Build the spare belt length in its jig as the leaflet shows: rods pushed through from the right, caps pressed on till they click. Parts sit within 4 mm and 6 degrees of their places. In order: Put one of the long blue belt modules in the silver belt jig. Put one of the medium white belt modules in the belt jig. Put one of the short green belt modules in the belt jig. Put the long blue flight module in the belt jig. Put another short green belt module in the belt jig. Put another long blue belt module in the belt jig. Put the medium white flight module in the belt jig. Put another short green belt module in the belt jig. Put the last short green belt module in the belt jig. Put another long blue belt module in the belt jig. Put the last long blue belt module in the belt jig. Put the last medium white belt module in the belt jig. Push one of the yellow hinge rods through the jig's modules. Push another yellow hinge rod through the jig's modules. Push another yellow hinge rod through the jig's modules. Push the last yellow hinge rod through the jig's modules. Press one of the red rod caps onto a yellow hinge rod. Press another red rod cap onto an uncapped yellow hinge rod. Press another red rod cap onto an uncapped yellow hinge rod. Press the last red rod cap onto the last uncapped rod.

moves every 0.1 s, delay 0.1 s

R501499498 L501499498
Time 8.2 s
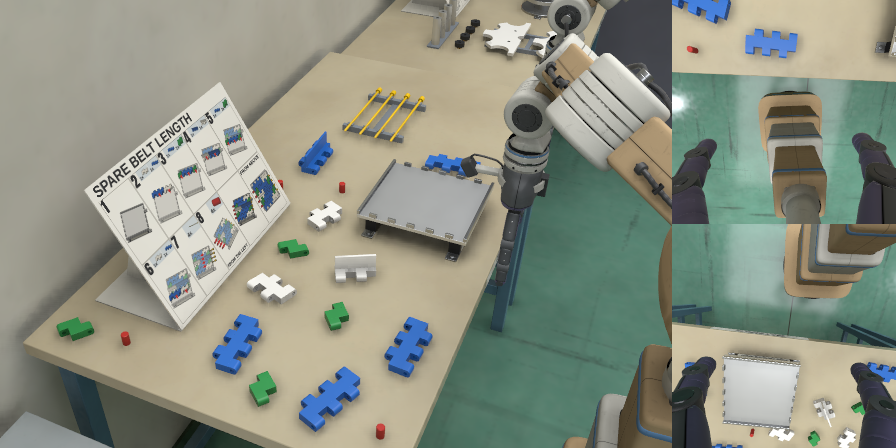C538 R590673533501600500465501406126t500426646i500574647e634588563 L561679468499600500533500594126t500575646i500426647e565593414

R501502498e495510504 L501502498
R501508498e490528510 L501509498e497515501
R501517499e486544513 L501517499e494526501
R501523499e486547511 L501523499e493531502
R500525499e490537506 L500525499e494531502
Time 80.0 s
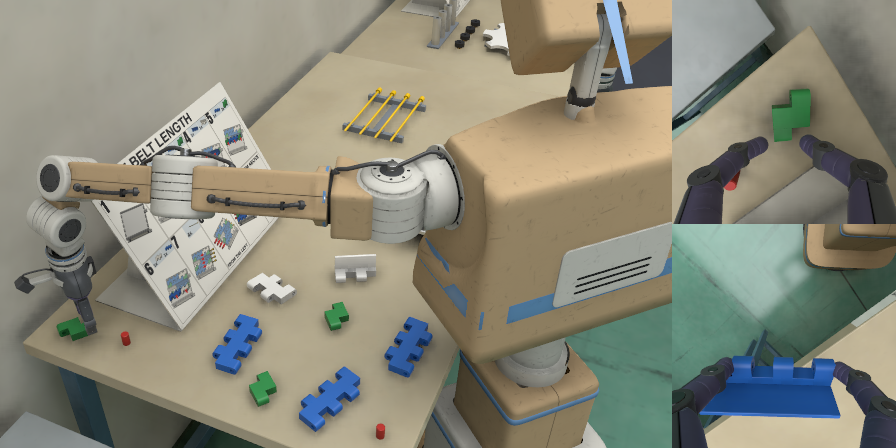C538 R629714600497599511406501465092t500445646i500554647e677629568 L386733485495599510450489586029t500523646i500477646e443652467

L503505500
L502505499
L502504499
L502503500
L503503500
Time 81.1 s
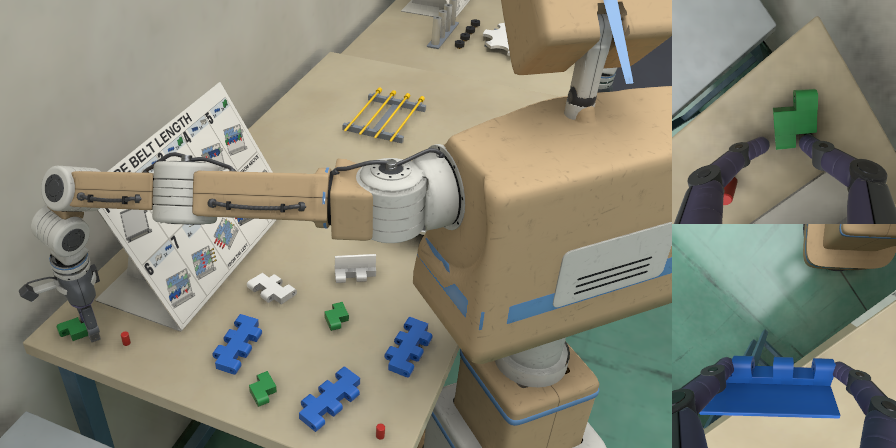C538 R629714600497599511406501465092t500445646i500554647e677629568 L387738485495599510450489586027t500522646i500479646e443655467

Lt500482493i500526489
Lt500474487i500537479
Lt500474487i500536479
hold
Lt500476487i500534480
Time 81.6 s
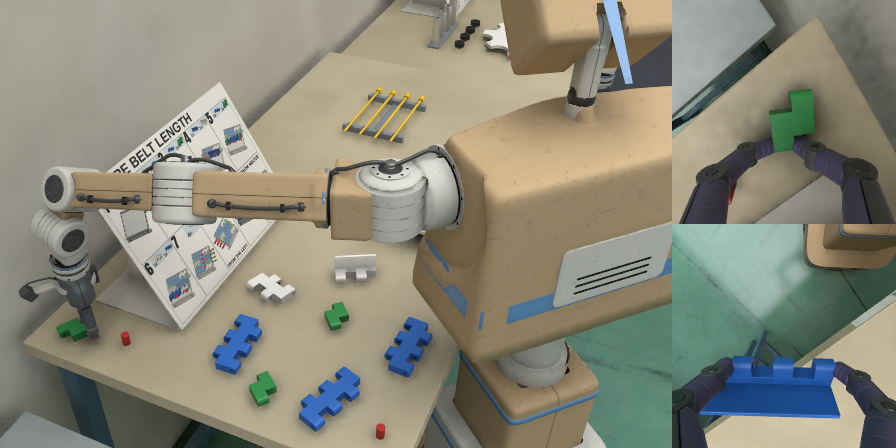C538 R629714600497599511406501465092t500445646i500554647e677629568 L387738485495599510450489586012t500515645i500486644e443655467

Lt500482491i500527487
Lt500488495i500518493
Lt500490496i500515494
hold
hold
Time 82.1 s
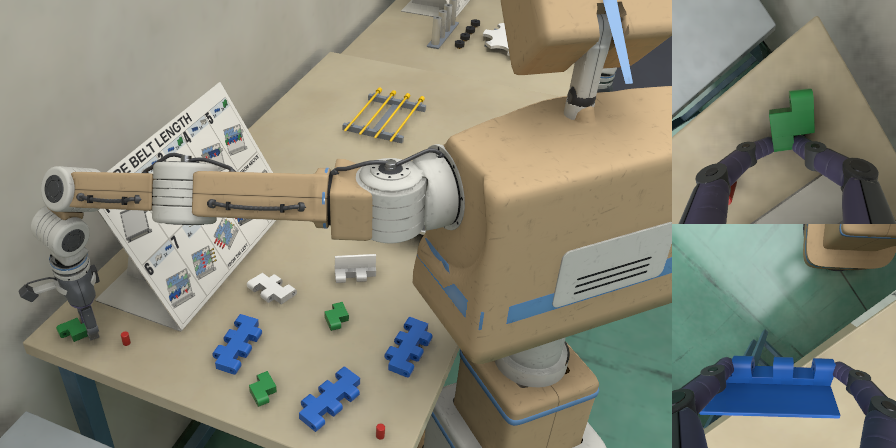C538 R629714600497599511406501465092t500445646i500554647e677629568 L387738485495599510450489586013t500515645i500485645e443655466

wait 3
L503492499
L504487498
L505481495
L506478493
L506479490
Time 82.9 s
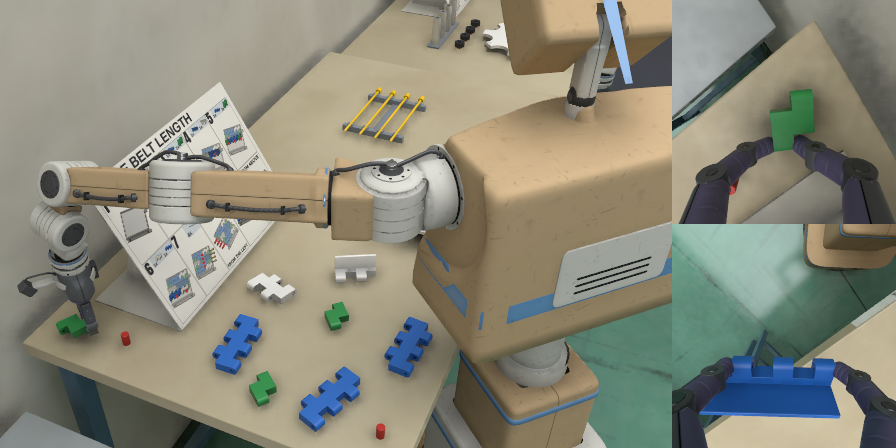C538 R629714600497599511406501465092t500445646i500554647e677629568 L387734484495599510450488586013t500515645i500485645e443651464

L508483487t500488495i500518492
L509485484t500490496i500516494
L509486482
L508489485
L506492490
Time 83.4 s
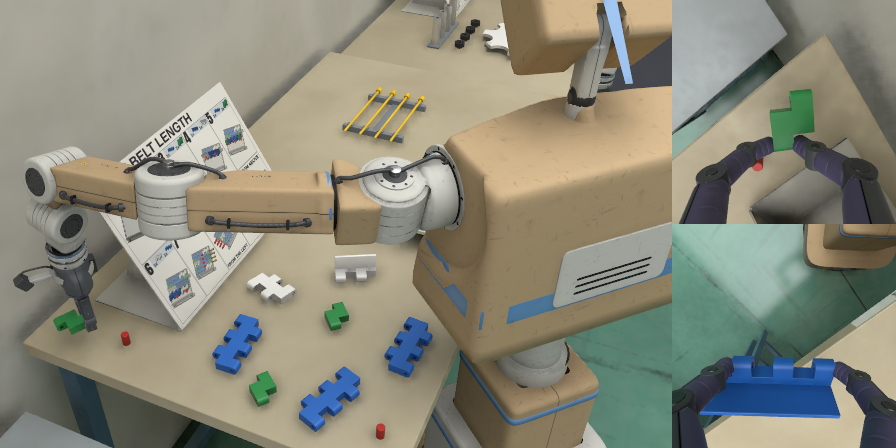C538 R629714600497599511406501465092t500445646i500554647e677629568 L390726478495599510450488586013t500515645i500485645e442646450

L504495495
hold
hold
hold
B501498502
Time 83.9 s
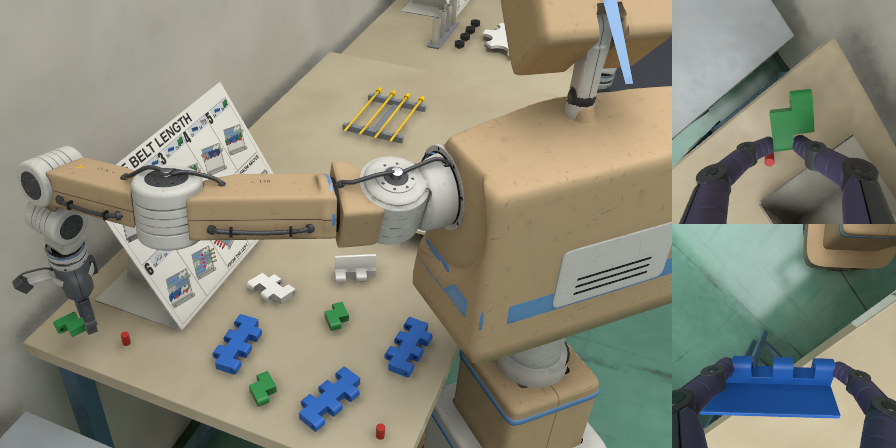C538 R629714600497599511406501465092t500445646i500554647e677629568 L391724475495599510450489586013t500515645i500485646e442646446

B503493510
B505486523
B508478536
B512470548
B515463559
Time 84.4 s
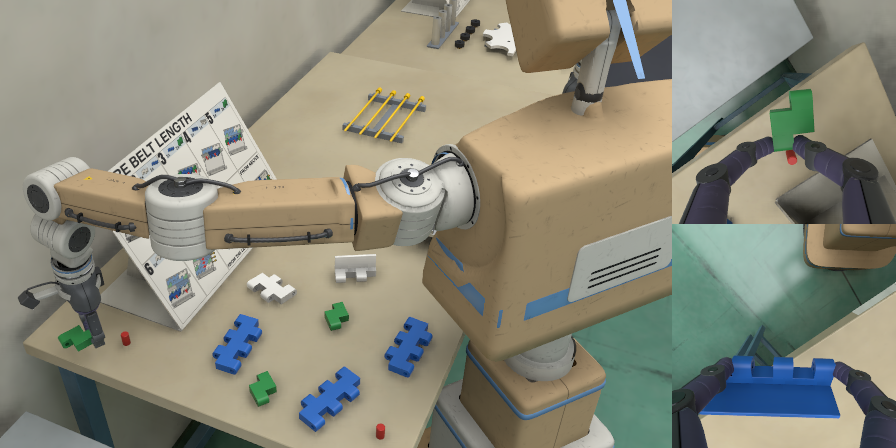C538 R625714608496599511409501458092t500445646i500554647e675629577 L397724465494599510444489582013t500515645i500485646e448646442

B517459566
B519455573
B521453578
B522450582
B522451580
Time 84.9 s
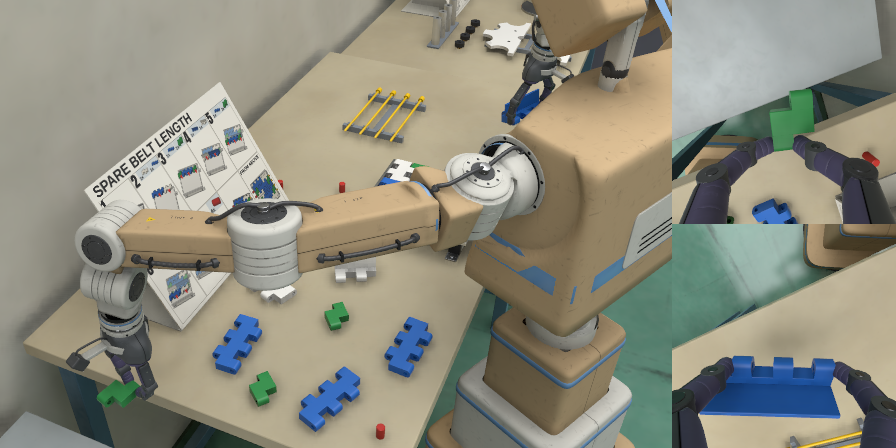C538 R605714633493599510423501436092t500445646i500554647e663629614 L421724437492599508425489565013t500515645i500485646e475646428

B521452578
B520454575
B517459567
B516462561
Lt500488495i500519492 B513469549
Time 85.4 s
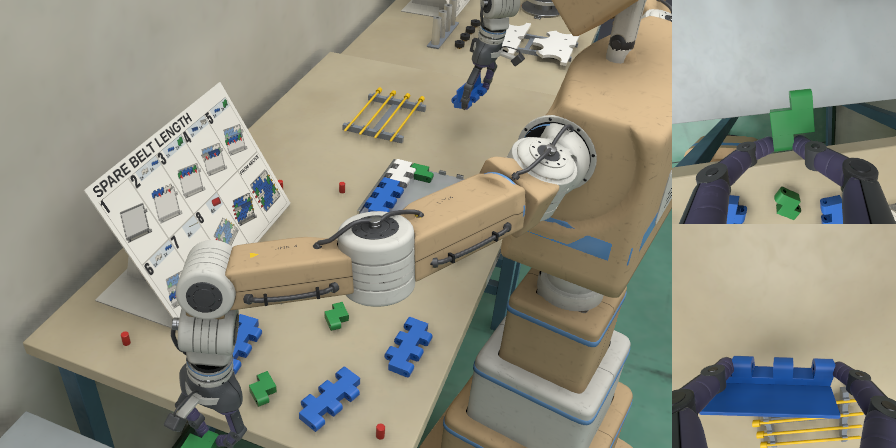C538 R580714653491599507442501418092t500445646i500553647e639629650 L453724415490599506410489543013t500515645i500485646e509646420

Lt500490496i500517493 B510475540
B506484526
B503492513
hold
hold
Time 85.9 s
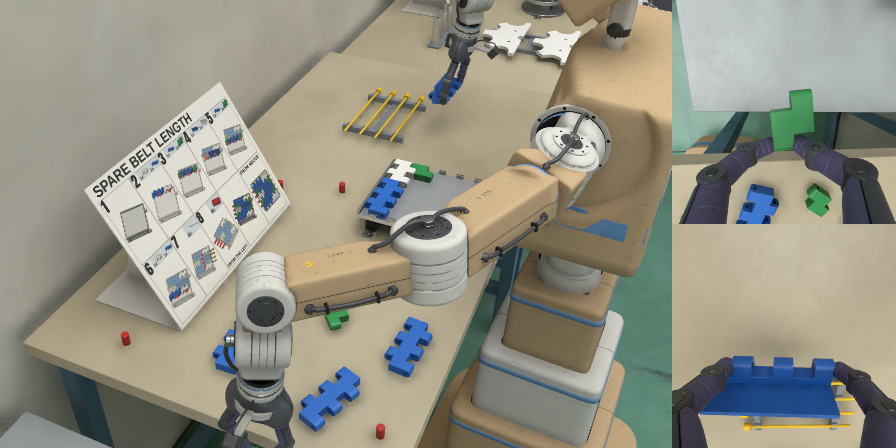C538 R568714659491599506451501413092t500445646i500553647e626629664 L467724409489599505406488533013t500515645i500485646e525646420

hold
hold
hold
hold
hold
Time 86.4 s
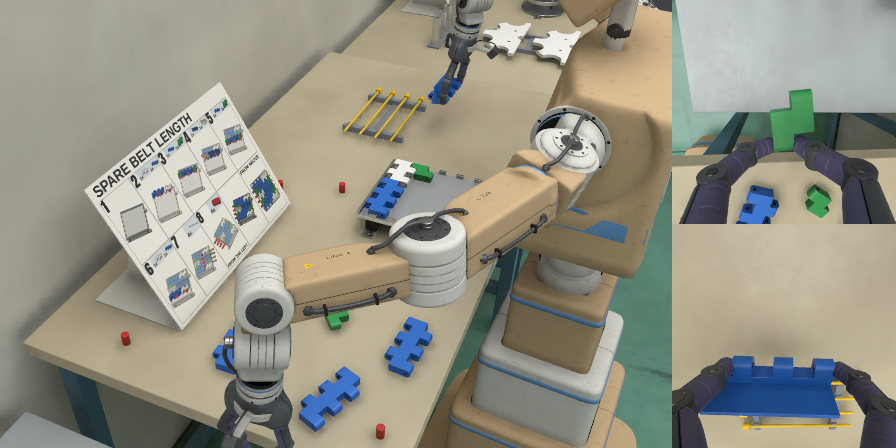C538 R568714658491599507451501413092t500445646i500553647e626629664 L467724409490599505406489534013t500515645i500485646e525646420

L504497511500504500500
L506495523500508500500
L507493537500512500500
L508492545500514500500t500488495i500518492
L511491549500516500500
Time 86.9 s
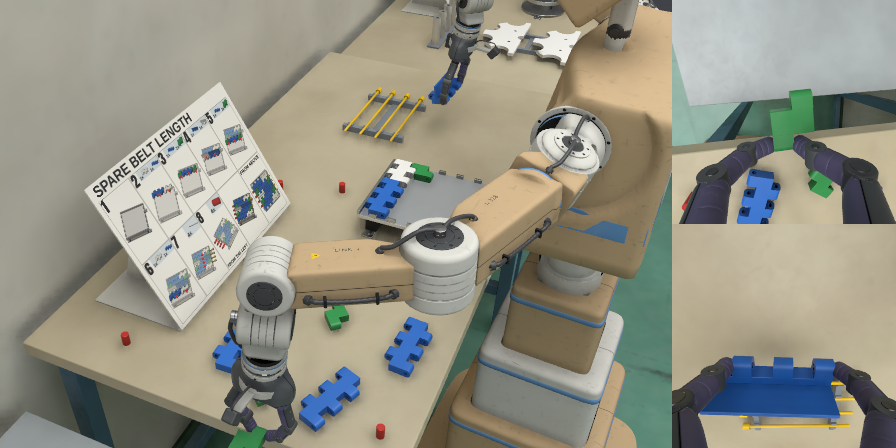C538 R568714658491599507451501413092t500445646i500553647e626629664 L469723420490599505411489545013t500515645i500485645e527646418

L513491550501516500500t500485494i500522490
L513492549501516500500t500483492i500526487
L513493549501517499500t500480490i500530484
L513492550501517499500t500478489i500533481
L513491551501516499500t500475487i500536478e488488513
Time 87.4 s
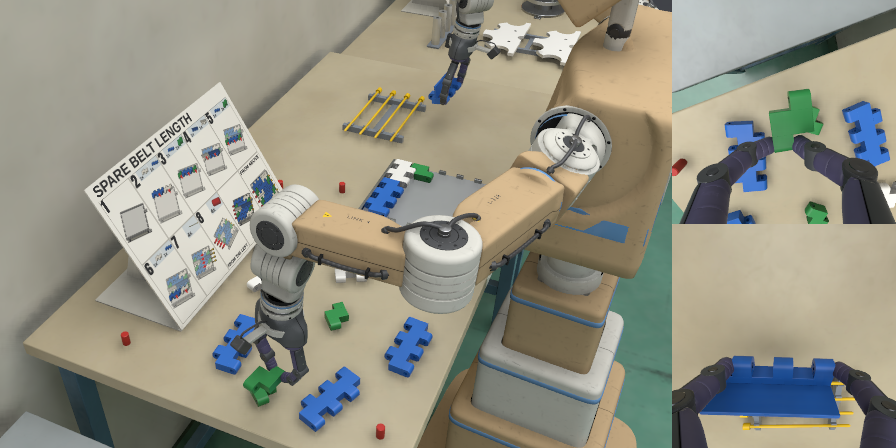C538 R568714658491599507451501413092t500445646i500553647e626629664 L474719445492599508428489569012t500515645i500486645e528645417

L513492549501516500500i500535478e486486516
L513492548501517500500e485484518
L515493547501517499500t500476487e484484521
L517492547501516499500
L522493547501516500500
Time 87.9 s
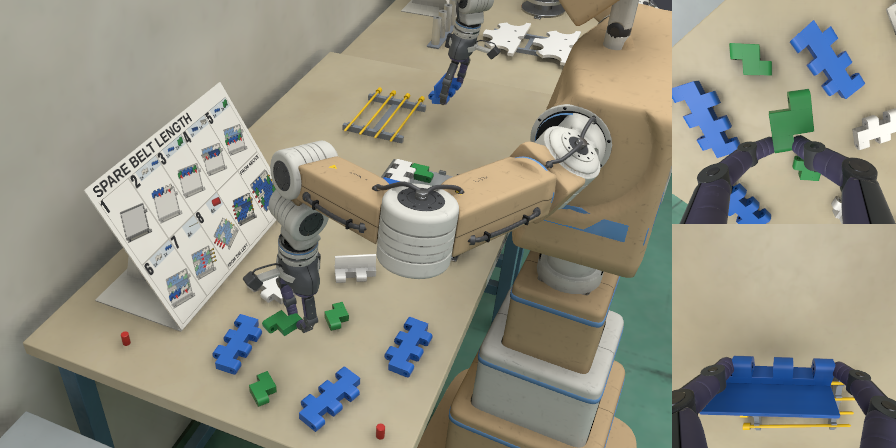C538 R568714658491599507451501413092t500445646i500553647e626629664 L481716470495599509451489587011t500514645i500486645e521639425

L526496545501516500500
L529498543500516499500
L530497542500515499500
L529496542501515499500e486489529
L527496542501515500500t500479489i500532482e487488532
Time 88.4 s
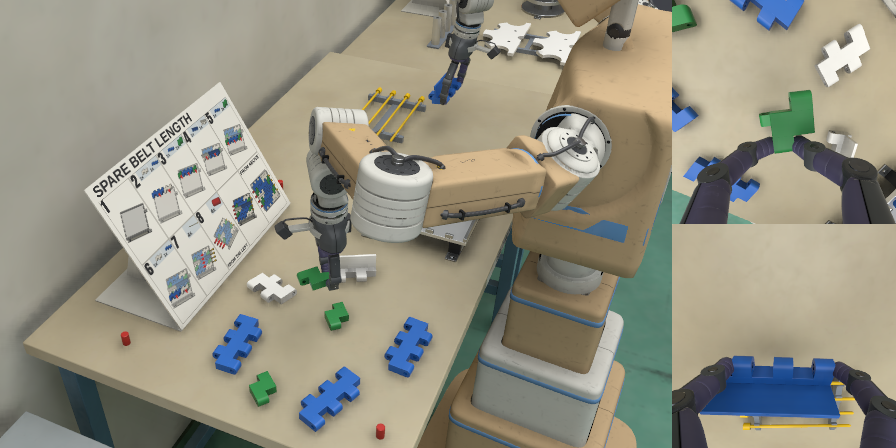C538 R568714658491599507451501413092t500445646i500553647e626629664 L494715494498599510477490597011t500514645i500487645e514634436

L527496542501516500500t500476487i500535478
L529496541501516499500
L530495539500515499500
L531496540500515499500t500479489i500532482
L529497541501515500500t500484493i500524488
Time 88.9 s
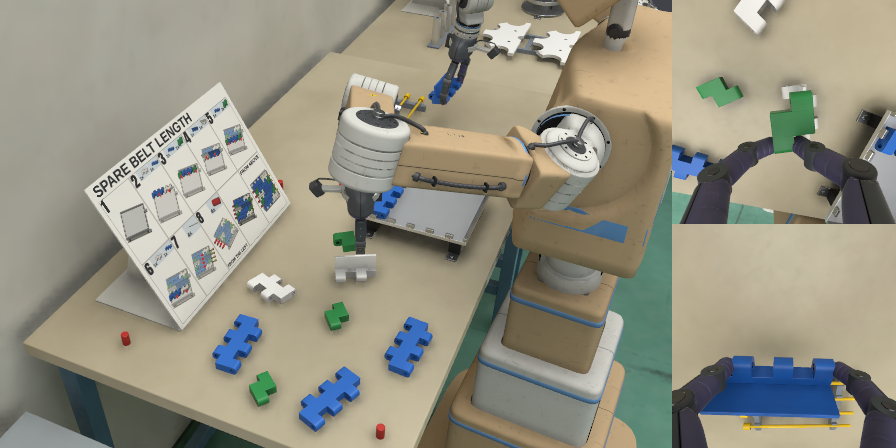C538 R568714658490599507451501413092t500445646i500553647e626629664 L509713515501600510505490599011t500514644i500487645e508629454

L528497541501515500500t500491496i500515493
L529497541501516500500i500515494e500493548
L530496540501515499500t500490496e504492548
L530499539500515500500
L527503536500513500500
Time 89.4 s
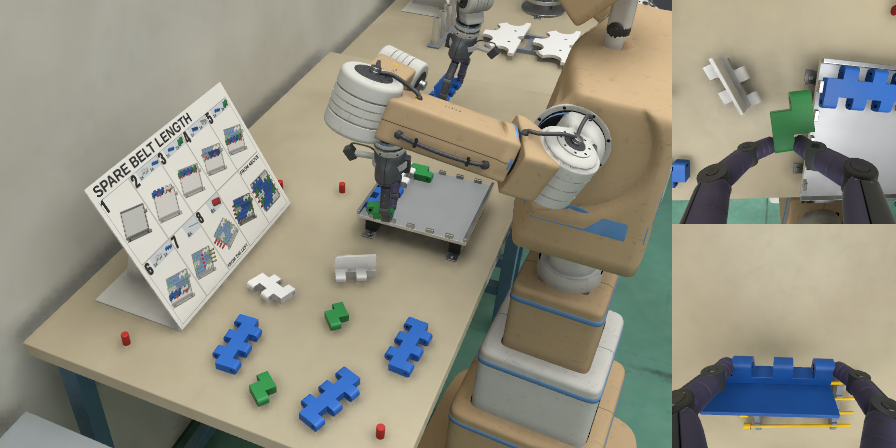C538 R568714658490599507451501413092t500445646i500553647e626629664 L522712535504599510529490595012t500515645i500486645e507625479

L520507528501510500500
L513509519501506499500
L507510509
L503509502501501500500
L501505499
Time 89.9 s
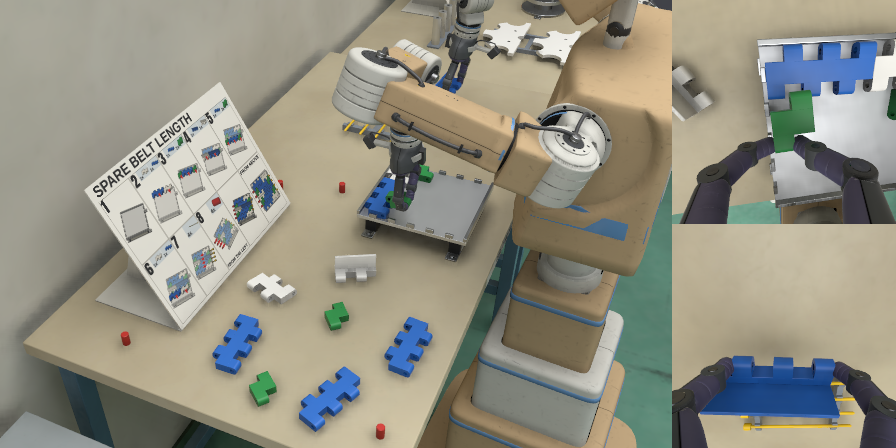C538 R568714659490599506451501413092t500445646i500553647e626629664 L532717549506599509543490590012t500515645i500486645e509628495

L501501498
hold
hold
hold
hold
L500499498
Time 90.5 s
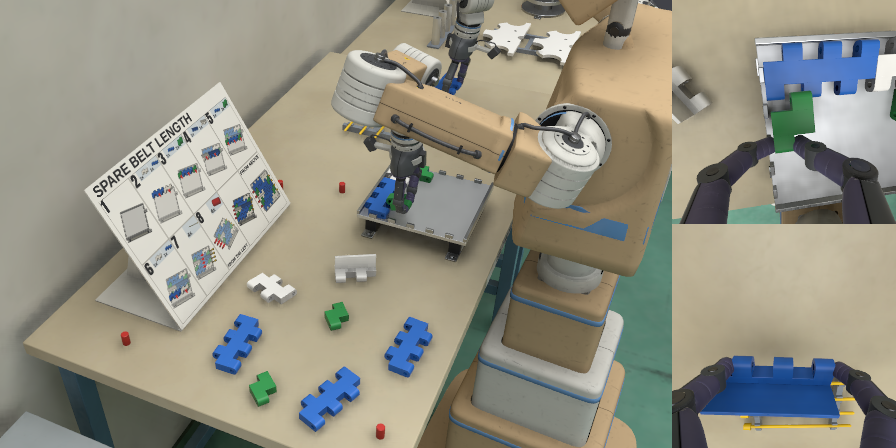C538 R568714659490599506451501413092t500445646i500553647e626629664 L532718549506599509544489589012t500515645i500486645e509629495

L499500496
hold
L500499497
hold
hold
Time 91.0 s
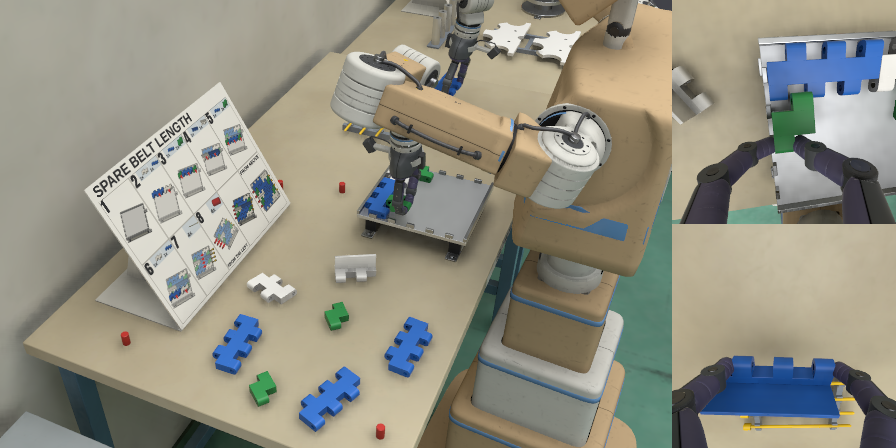C538 R568714659490599506451501413092t500445646i500553647e626629664 L531718548506599509544489589012t500515645i500487645e509629494

hold
L499500500500498500500
L498502501501496500500
L498503500
L499504499
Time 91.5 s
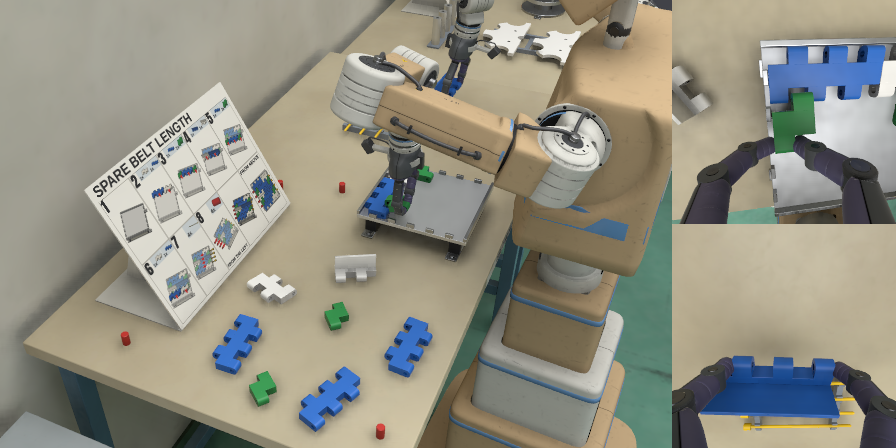C538 R568714659490599506451501413092t500445646i500553647e626629664 L531719549505599510540489591012t500515645i500487645e509629495

L501505498
L502505498
L501505499
L501505499
L501505499
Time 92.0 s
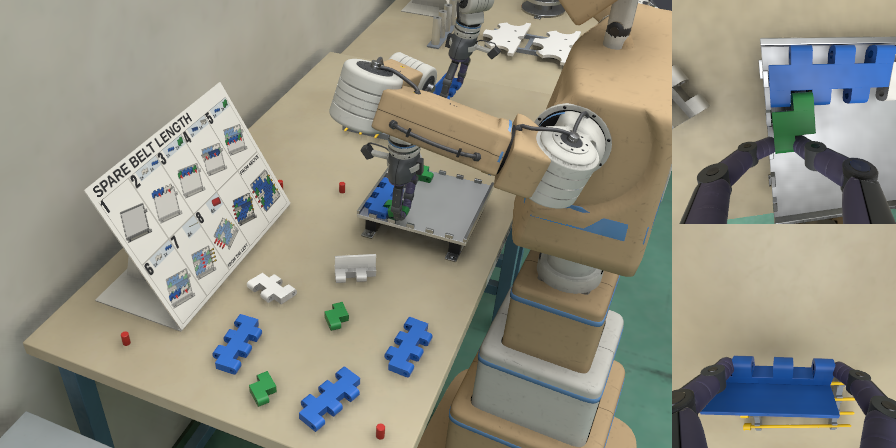C538 R568714659490599506451501413092t500445646i500553647e626629664 L531722549505599510540489591012t500515645i500487645e508632495

L502505499
L501504499
L501504498
L500503498
hold
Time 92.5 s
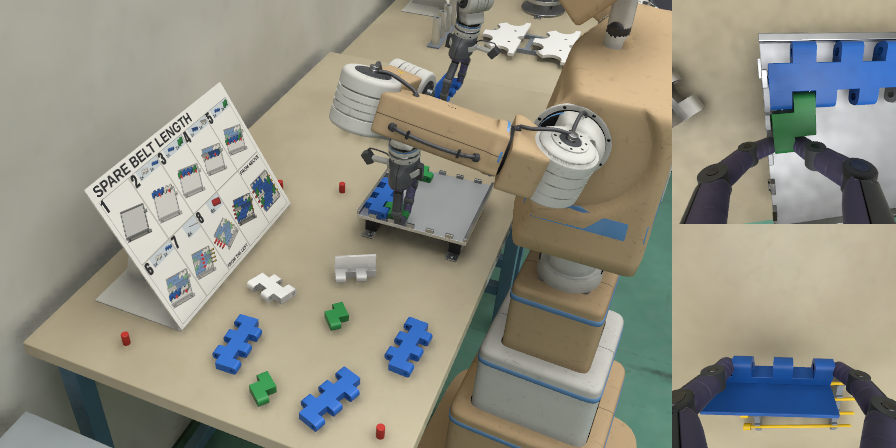C538 R568714659490599506451501413092t500445646i500553647e626629664 L531725548505599510540489591012t500515645i500487645e508634496

hold
hold
hold
L499500499500501500500
hold
L499500498500501500500
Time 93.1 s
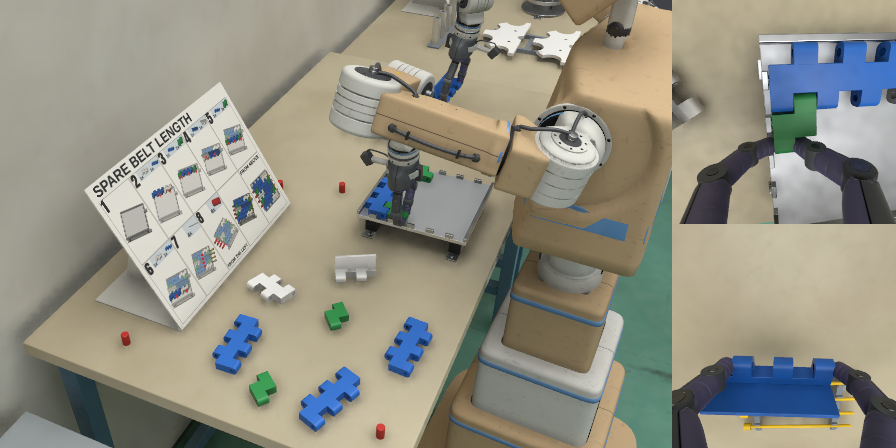C538 R568714659490599506451501413092t500445646i500553647e626629664 L530726549505599510541489590012t500515645i500487645e508634496

L500500498
hold
hold
Lt500495498i500507497
Lt500499500i500500501
Lt500502500i500498500
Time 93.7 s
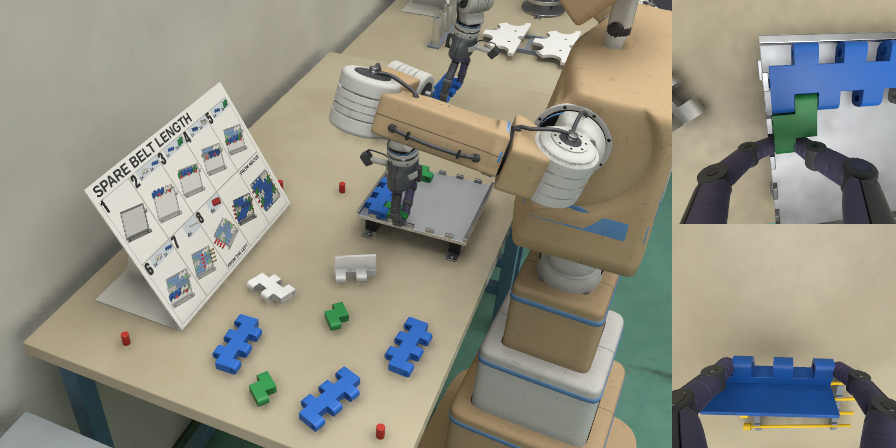C538 R568714659490599506451501413092t500445646i500553647e626629664 L530726548505599510542489590012t500516645i500487645e508634496

Lt500504500i500496500
Li500496500
hold
Li500496501
Li500495501
hold
Li500495502
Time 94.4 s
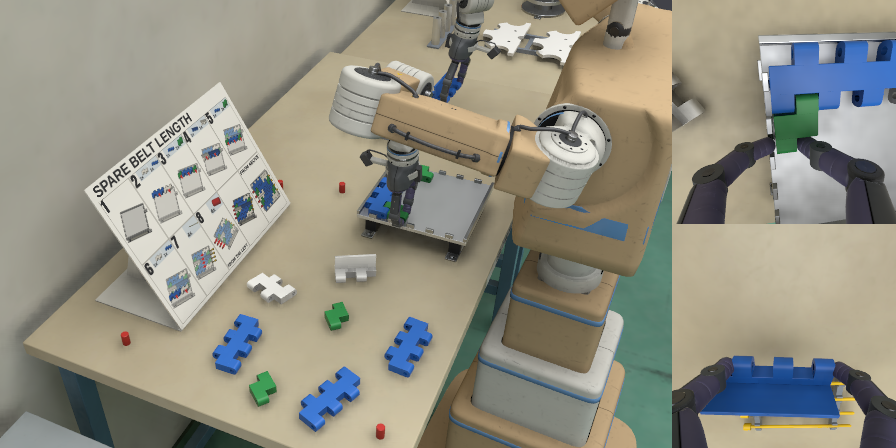C538 R568714659490599506451501413092t500445646i500553647e626629664 L530726548505599510542489590020t500520645i500483644e508634496

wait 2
L500498498i500495502
L500497498
L501496499
L502495500t500501500i500499500
L502495500t500502500
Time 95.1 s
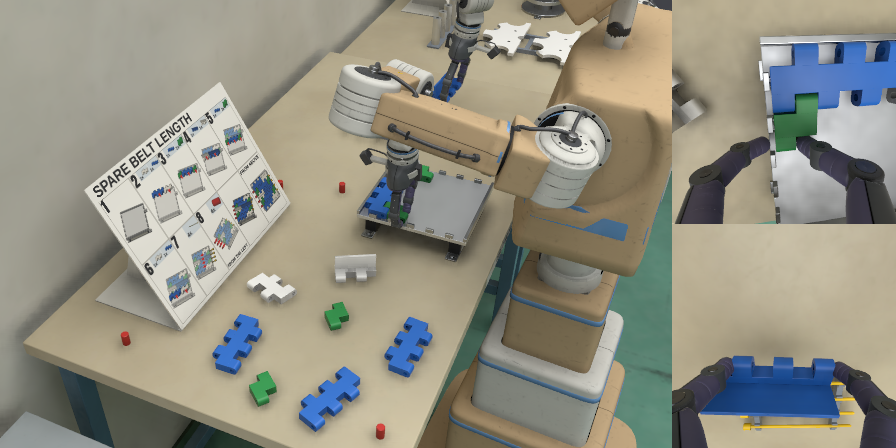C538 R568714659490599506451501413092t500445646i500553647e626629664 L530725548505599510542489590024t500520645i500479646e508634495

L501494499t500502501
L501492499
L500490499
L500487500i500499500
L500486499
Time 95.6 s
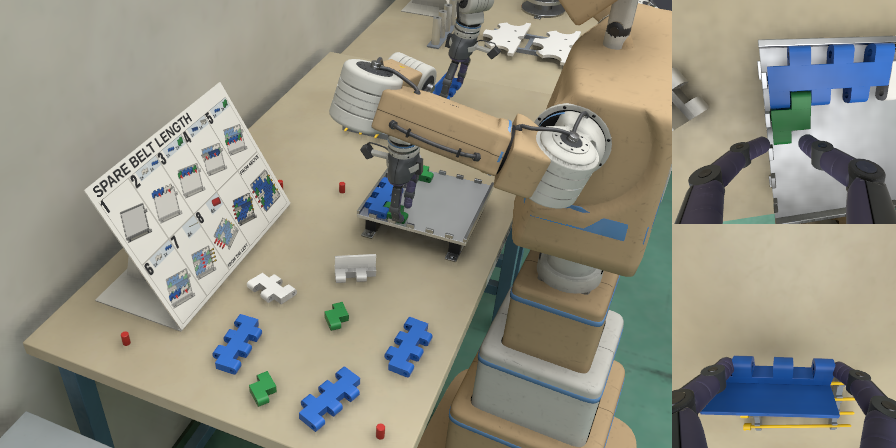C538 R568714659490599506451501413092t500445646i500553647e626629664 L530721549505599510542489590027t500522646i500479646e508632495

L501490499
hold
hold
hold
L494499490t500512500i500488501
L487498482499500501500t500524500i500476501
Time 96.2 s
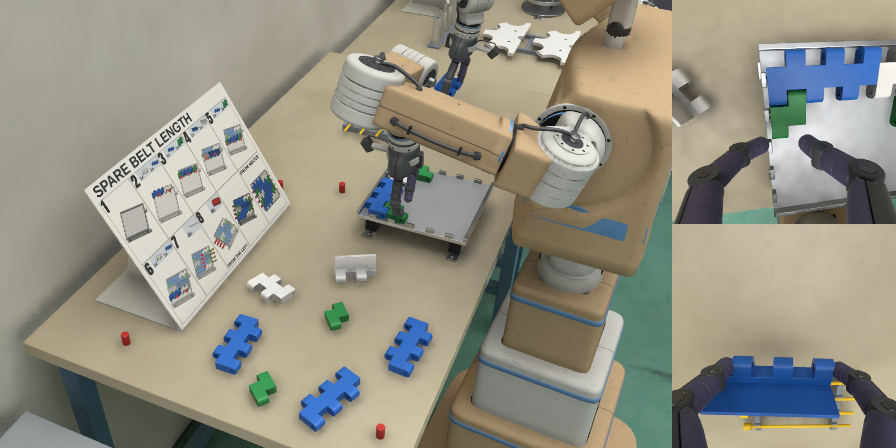C538 R568714659490599506451501413092t500445646i500553647e626629664 L530718549505599510542489590028t500522646i500478646e509630495

L477497473499499501500t500534500i500466500
L471496469498498501500t500527499i500470499
L467496463498499501500t500518499e496495466
L467497461498499501500
L466500460498499501500t500503500
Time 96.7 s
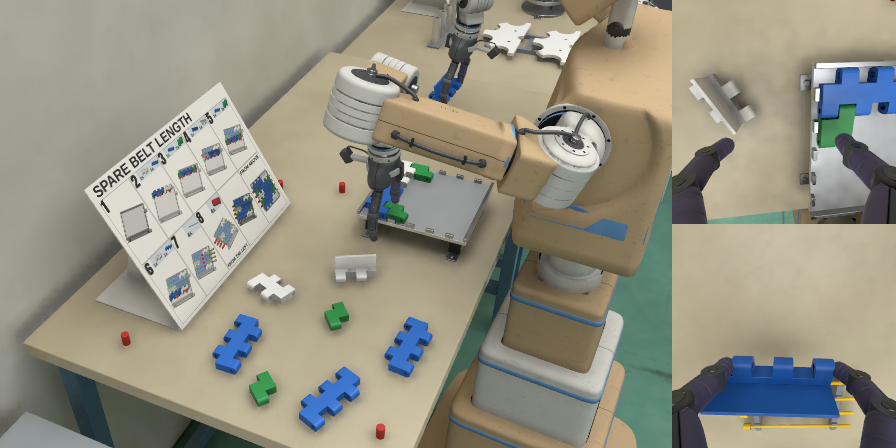C538 R568714658490599506451501413092t500445646i500553647e626629664 L518718536504600508540491591102t500560646i500441647e506628481

L465503461498499501500
L466504464
L468504465499499501500
L469504465498499502500
L468504465
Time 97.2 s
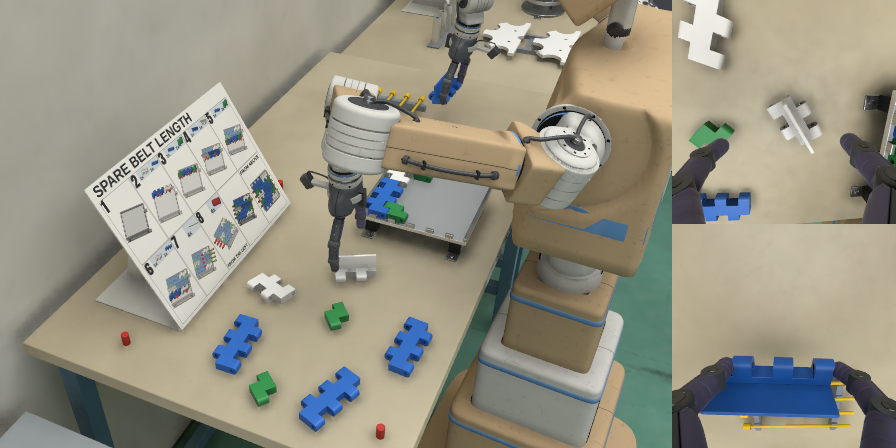C538 R568714658490599506451501413092t500445646i500553647e626629664 L502719519503600506539493592108t500563646i500438646e506630463

L467504466
L467504465499499501500e503502486
L468504465
L469503463498499502500
L470503463
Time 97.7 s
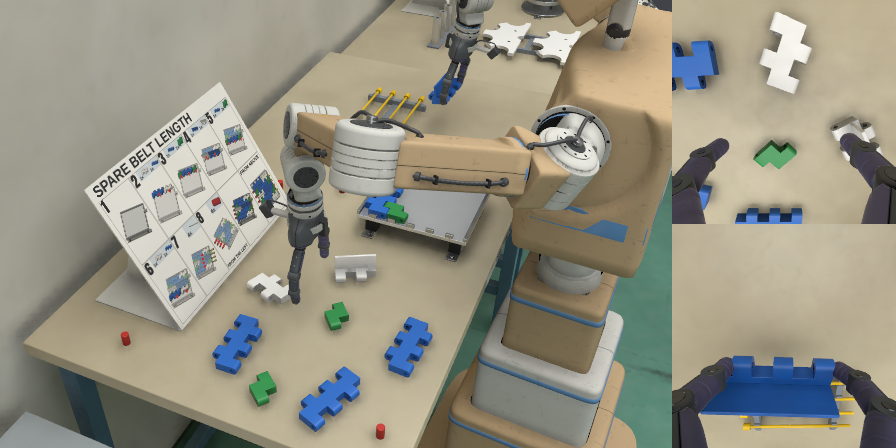C538 R568714658490599506451501413092t500445646i500553647e626629664 L483722499502600504538496592108t500563646i500438646e507632453

L469503463
L468504464499499501500
L467505463498499502500
L466507464
L469509467
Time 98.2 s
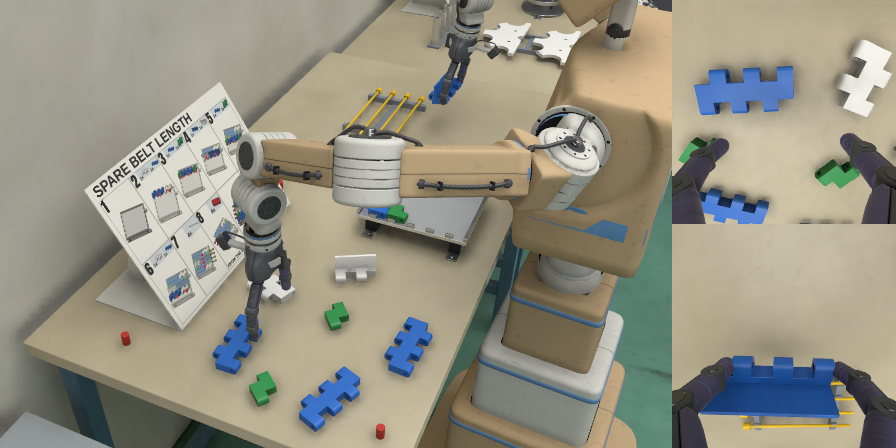C538 R568714658490599507451501413092t500445646i500553647e626629664 L466725480501600502537498593108t500563646i500438646e508634450

L481512479499500501500
L492515490
L499513499
L501508501
L501503501
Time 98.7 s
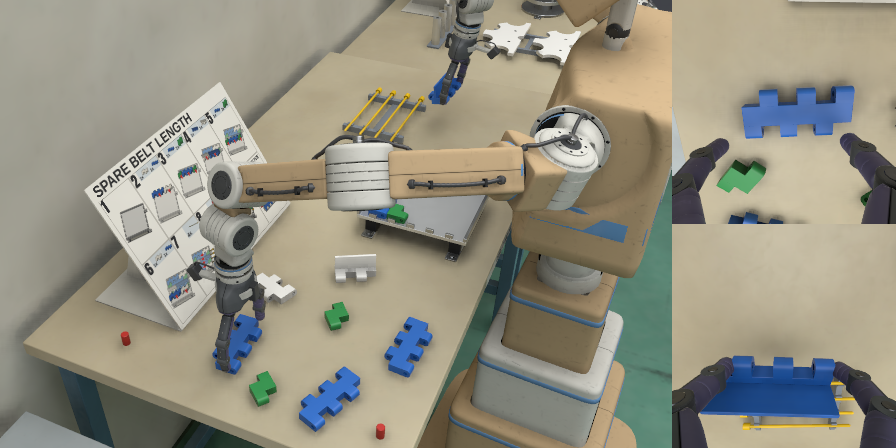C538 R568714658490599507451501413092t500445646i500553647e626629664 L457732470500600501537499593108t500563646i500438646e505640455

hold
hold
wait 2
L502498500
L503498501
hold
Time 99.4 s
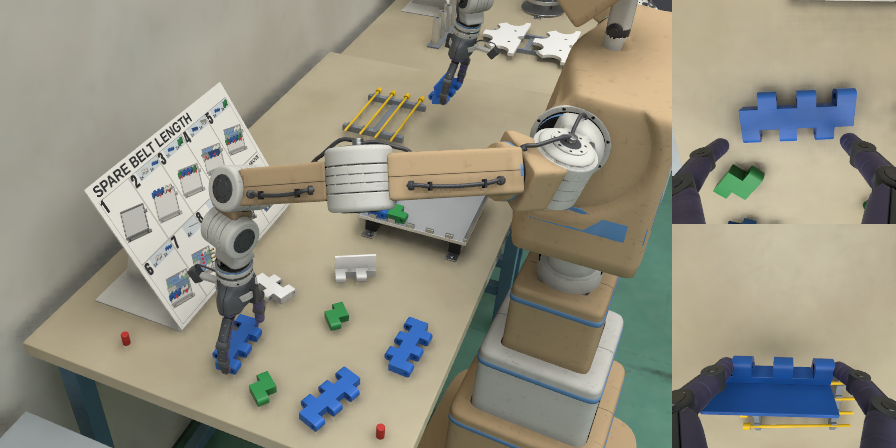C538 R568714658490599507451501413092t500445646i500553647e626629664 L457733471500600500537500593108t500563646i500438646e505641455

L503498500
hold
hold
L501499500
L502501501500500501500
L503504502
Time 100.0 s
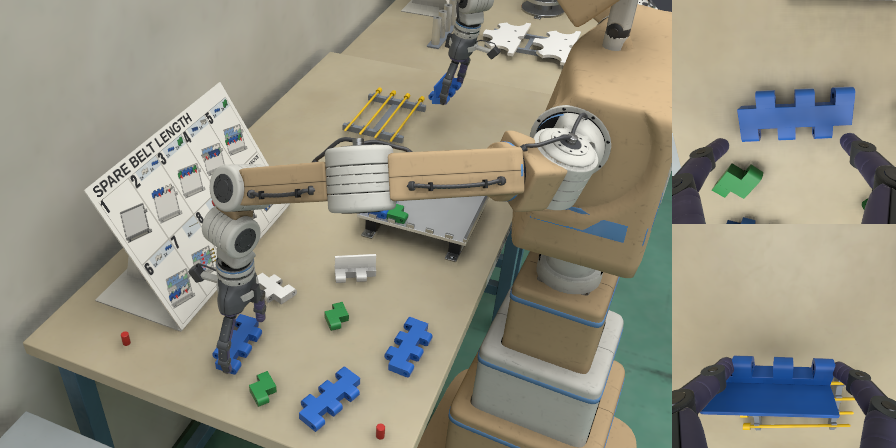C538 R568714658490599507451501413092t500445646i500553647e626629664 L457733471500600500537500593108t500563646i500438646e505640454

L503505502
L502505502
Rt500527499i500463495 L501504501
L502503500
L502503500
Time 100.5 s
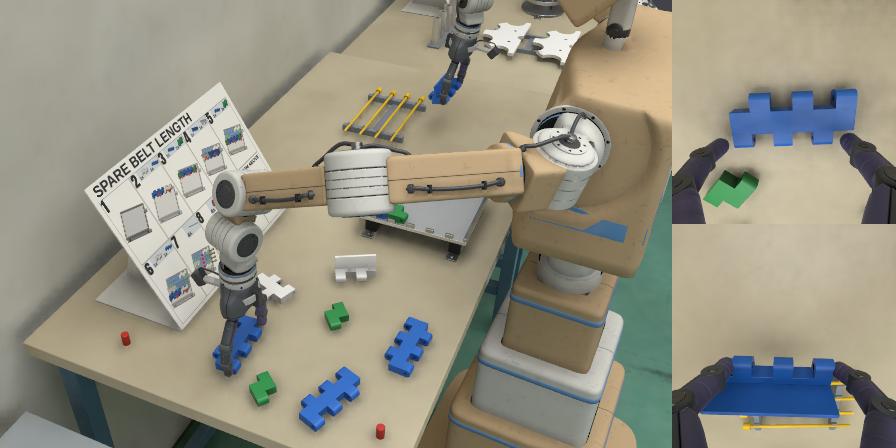C538 R568714658490599507451501413092t500445646i500554647e626629664 L458736472499600500537500593108t500563646i500438646e505642454

L502504500
L501504500
L501502499
hold
hold
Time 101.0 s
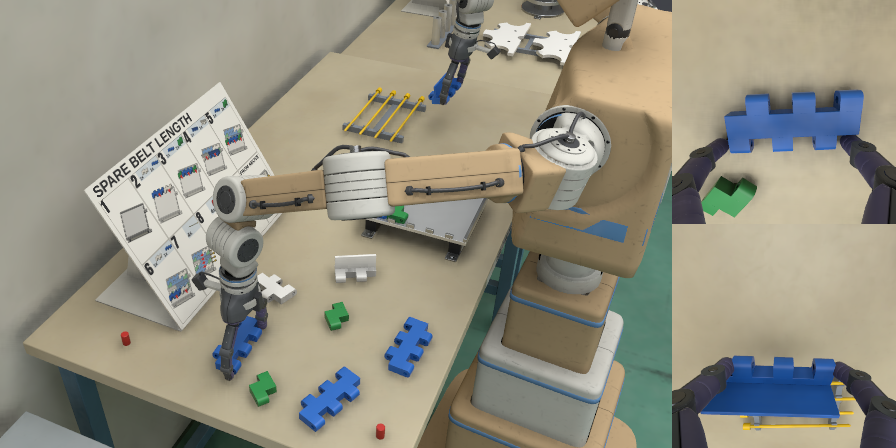C538 R568714658490599507451501413092t500445646i500554647e626629664 L458738472499600501537500593108t500563646i500438646e505643455

hold
Lt500495500i500504500
Lt500493500i500512500
Lt500491500
Lt500492500i500506500
Lt500494501i500513501
Lt500483501i500532498
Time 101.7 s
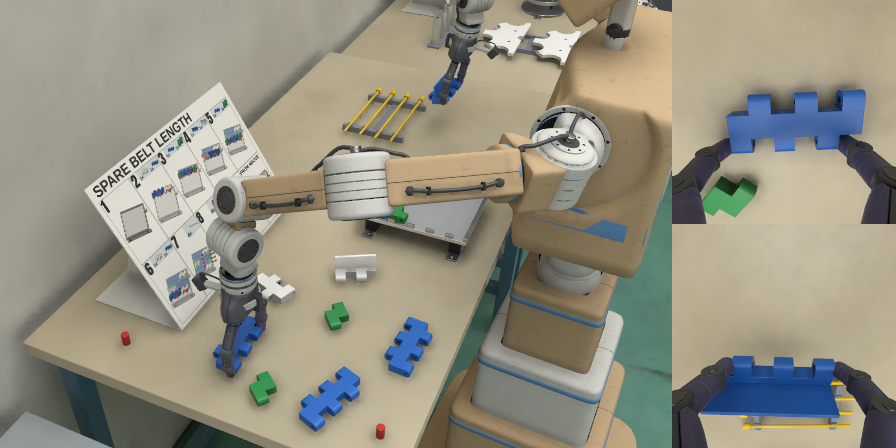C538 R568714658490599507451501413092t500445646i500554647e626629664 L458738472499600501537500593094t500556646i500445646e505643455

Lt500471499i500549492
Lt500468498
L502499500t500465497i500545491
Lt500469498i500541493
Lt500472498i500537494
L501498500t500476499i500532496
L501490500t500479500i500528498
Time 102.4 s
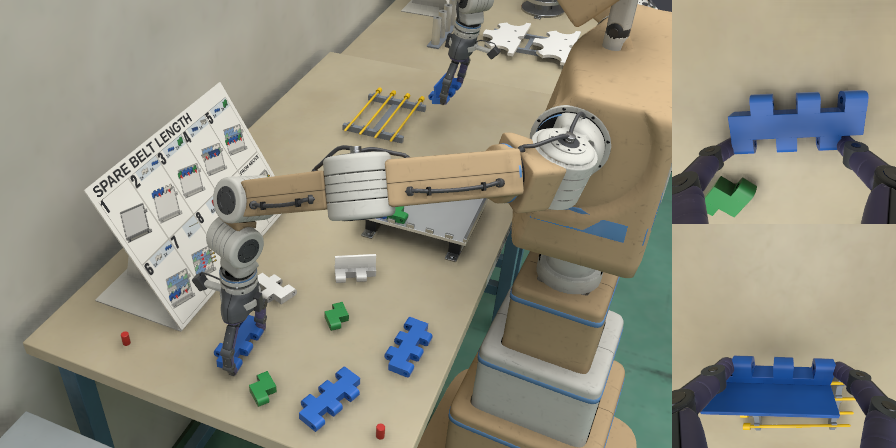C538 R568714658490599507451501413092t500445646i500554647e626629664 L458738472499600501537500593090t500556646i500449646e505643454

L502479501t500481500i500525498
L508469509t500483500i500524498
L517465518i500524499
L525472528
L530483534t500482500i500526498
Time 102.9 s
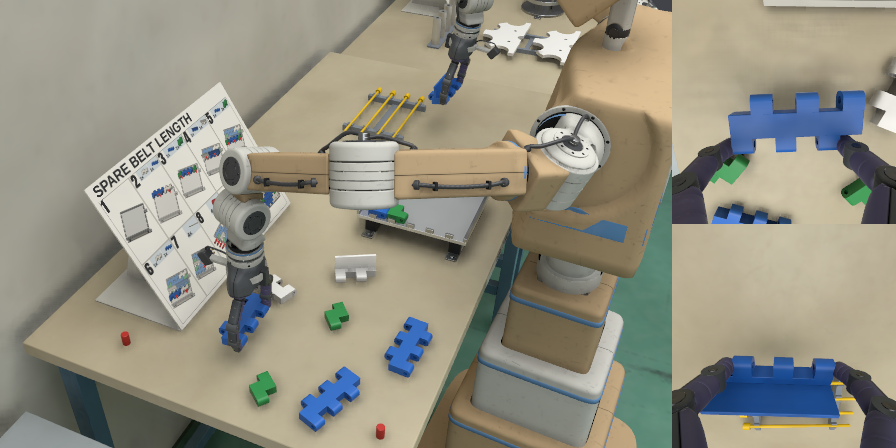C538 R568714658491599507451501413092t500445646i500554647e626629664 L462726477498600501537500593091t500556646i500448646e507637452

L532489537
L534488537
L534488538500501500500
L533488539
L532487541500501499500
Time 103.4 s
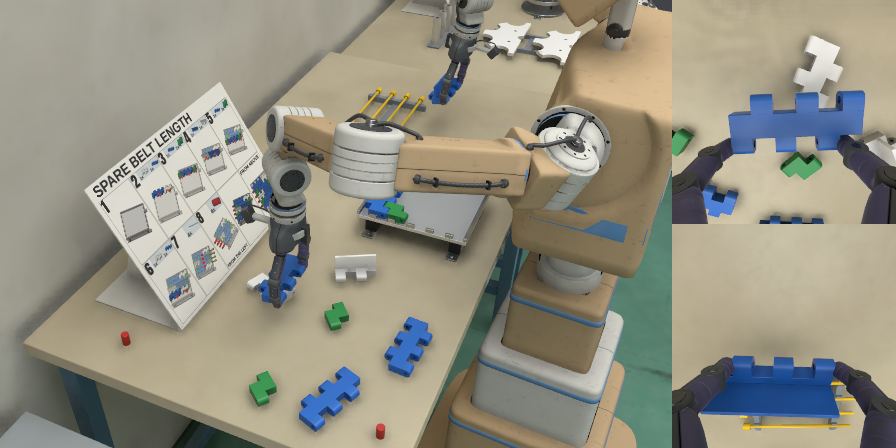C538 R568714658491599506451501413092t500445646i500554647e626629664 L478720496497600500538501593091t500556646i500448646e507632453

L531486541e498488529
L532486540e499486530
L534487540e500488531
L534491538e500493531
L533496536501501499500e500497532
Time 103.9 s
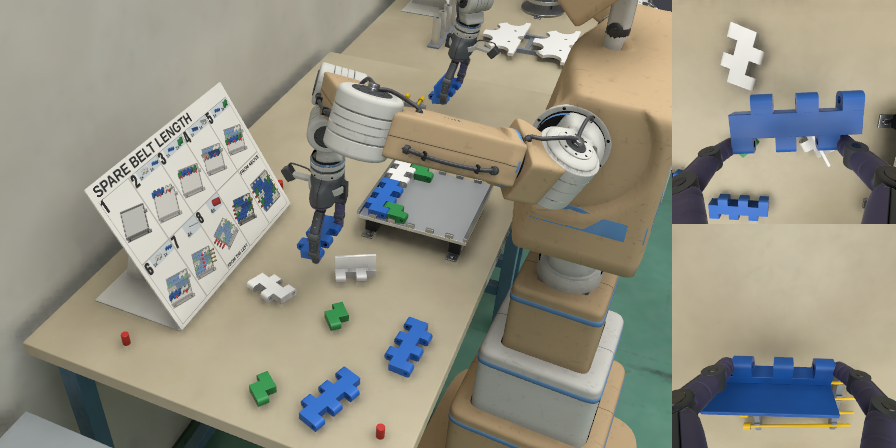C538 R568714658490599506451501413092t500445646i500554647e626629664 L494714518498600500538501592091t500556646i500448646e506626467

L534498536e503495535
L534498536e507491539
L535498536500501500500
L537496536
L537498535
